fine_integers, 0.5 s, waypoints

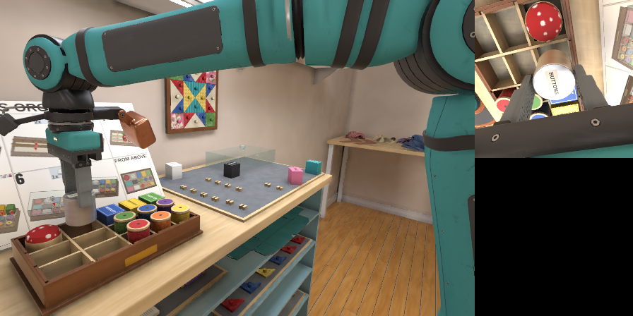R 760 23 955, 0 0 -100, 93 -37 0, 50. Camera 365 355 1136, 27 -94 -22, -96 -28 4
75953,2252,95484,-25997,-17623,-5,4979

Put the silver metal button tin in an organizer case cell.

75953,2183,95103,-25983,-17623,-26,4389
